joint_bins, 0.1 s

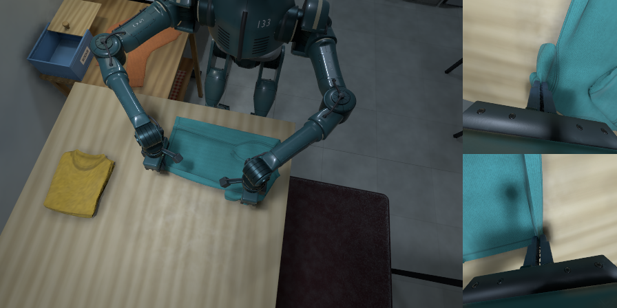R joints 92 34 -99 79 -92 77 -46, 572 -186 28, 13 1 -99, 99 3 13, 4. L joints 96 21 -101 63 -87 79 -46, 611 138 57, 13 0 -99, -99 -4 -13, 3. Torso joints 258. Base. Camera 771 86 884, -33 -4 -94, -23 97 4

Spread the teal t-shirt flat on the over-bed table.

129 132 127 138 123 125 135 0 132 135 127 145 124 126 138 3 128 128 128 128
